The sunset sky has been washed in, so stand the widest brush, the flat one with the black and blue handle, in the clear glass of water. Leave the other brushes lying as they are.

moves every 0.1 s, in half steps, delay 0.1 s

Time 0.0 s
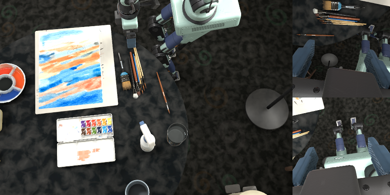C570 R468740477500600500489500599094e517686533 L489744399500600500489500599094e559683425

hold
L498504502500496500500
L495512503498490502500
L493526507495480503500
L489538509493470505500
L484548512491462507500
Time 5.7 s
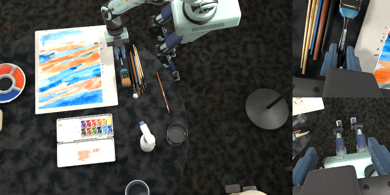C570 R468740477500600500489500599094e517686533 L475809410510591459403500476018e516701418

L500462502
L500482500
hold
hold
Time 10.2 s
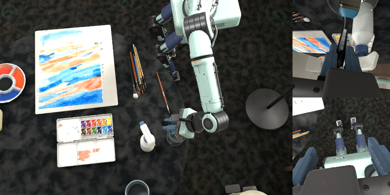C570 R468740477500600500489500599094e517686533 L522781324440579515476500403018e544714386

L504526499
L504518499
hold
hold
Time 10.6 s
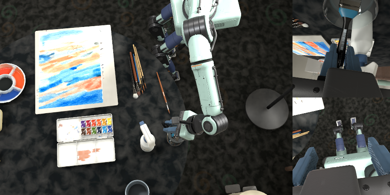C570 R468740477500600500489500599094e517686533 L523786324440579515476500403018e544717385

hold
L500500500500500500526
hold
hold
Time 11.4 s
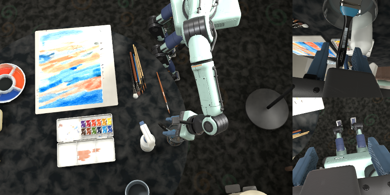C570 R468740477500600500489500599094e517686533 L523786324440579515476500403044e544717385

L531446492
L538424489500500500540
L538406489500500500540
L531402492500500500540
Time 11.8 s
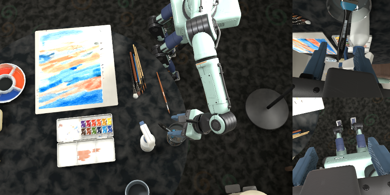C570 R468740477500600500489500599094e517686533 L528777322440579515476500403067e547716385

L521416497500500500512
L510436499
L504464501
hold
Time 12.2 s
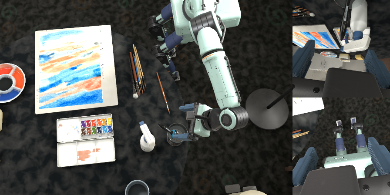C570 R468740477500600500489500599094e517686533 L532763321440579514476500403094e550714386

hold
hold
hold
hold
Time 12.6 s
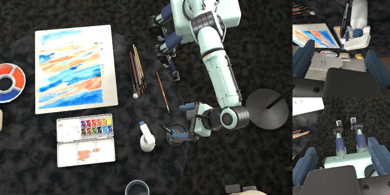C570 R468740477500600500489500599094e517686533 L532762321440579515476500403094e551713386

hold
hold
hold
hold
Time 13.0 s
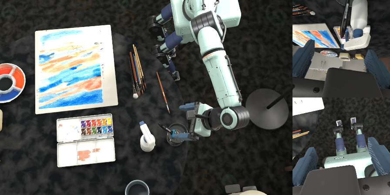C570 R468740477500600500489500599094e517686533 L532762321440579515476500403094e551713386

done
